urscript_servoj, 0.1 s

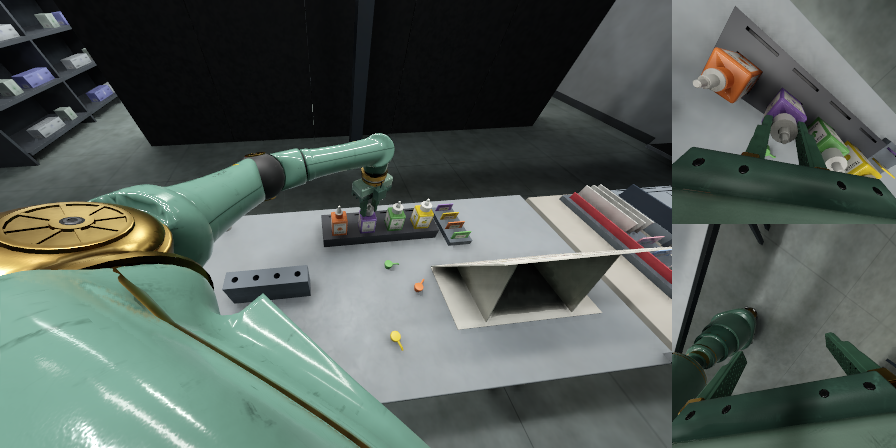R joints 109 13 67 106 23 131 8, 200 -584 439, 0 0 -100, 0 -100 0, 110. L joints 66 34 -65 66 99 -105 131, 562 289 129, 1 0 -100, 95 -32 1, 32. Torso joints 402. Base. Head 39 49. Camera 106 49 636, 51 42 -75, 63 -77 0
servoj([1.9019, 0.2275, 1.1750, 1.8457, 0.3996, 2.2813, 0.1474]) # right
rq_move(0) # right
servoj([1.1495, 0.5981, -1.1362, 1.1483, 1.7248, -1.8389, 2.2940]) # left
rq_move(180) # left
set_torso([0.402])
set_base([0.000, 0.000, 0.0000])
set_head([0.6862, 0.8507])

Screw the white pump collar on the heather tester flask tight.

servoj([1.1380, 0.5869, -1.1104, 1.1329, 1.7229, -1.8559, 1.8345]) # left
rq_move(252) # left
set_head([0.6845, 0.8498])
